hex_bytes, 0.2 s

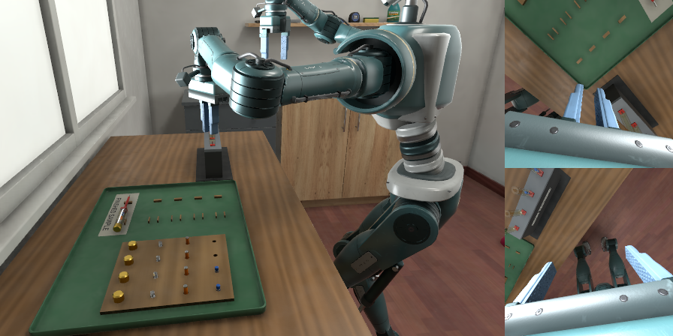R 71 111 1210, 0 100 0, 55 0 84, 110. L -107 255 896, 0 100 0, -67 -1 74, 20. Base. Camera 442, 0 38 93, 100 0 0

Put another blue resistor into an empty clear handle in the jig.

80080080080080080000094061F8C5800800800D25800800800
